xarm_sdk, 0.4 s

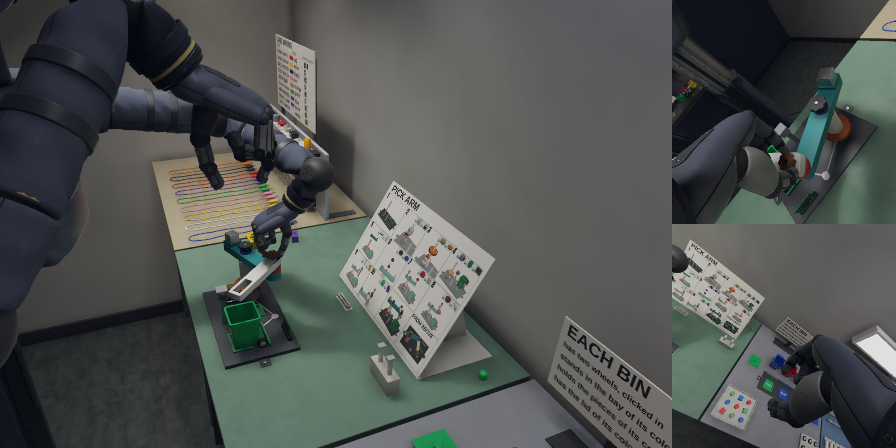R 420 -301 557, 0 0 -100, 98 19 0, 23, tips 14 21 124, 15 74 125, 6 43 74, -10 40 66, -21 39 59. L 474 134 189, 1 0 -100, 99 -16 1, 9, tips 16 -29 124, 15 -63 125, 6 -45 63, -10 -43 56, -22 -41 51. Base. Camera 426 -872 788, 17 87 -47, 98 -18 1
right.set_servo_cartesian([420.0, -301.0, 556.9, 179.9, -0.1, 101.1])
right.set_gripper_position(202)
right.move_thumb(14.5, 20.7, 124.1)
right.move_index(14.8, 73.6, 125.1)
right.move_middle(6.4, 43.3, 74.0)
right.move_ring(-9.8, 39.9, 65.7)
right.move_little(-21.1, 38.7, 59.3)
left.set_servo_cartesian([473.7, 133.7, 189.1, 179.6, -0.2, 80.8])
left.set_gripper_position(84)
left.move_thumb(15.7, -29.4, 124.0)
left.move_index(15.2, -63.2, 125.5)
left.move_middle(6.3, -44.6, 63.0)
left.move_ring(-9.7, -43.1, 55.7)
left.move_little(-21.9, -41.4, 51.1)
base.move(0.0, 0.0, 0.0)

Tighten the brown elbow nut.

right.set_servo_cartesian([420.4, -300.6, 556.8, 180.0, -0.1, 101.1])
right.set_gripper_position(205)
right.move_thumb(14.6, 20.6, 124.2)
right.move_index(14.8, 73.3, 125.1)
right.move_middle(6.3, 43.7, 73.4)
right.move_ring(-9.9, 40.0, 65.7)
right.move_little(-20.8, 38.6, 59.2)
left.set_servo_cartesian([474.0, 134.2, 188.1, 179.6, -0.2, 80.9])
left.set_gripper_position(140)
left.move_thumb(16.0, -24.1, 124.2)
left.move_index(15.1, -67.5, 125.8)
left.move_middle(6.3, -44.7, 63.1)
left.move_ring(-9.8, -43.3, 55.6)
left.move_little(-21.5, -41.2, 51.6)
base.move(0.2, 0.0, 0.0)
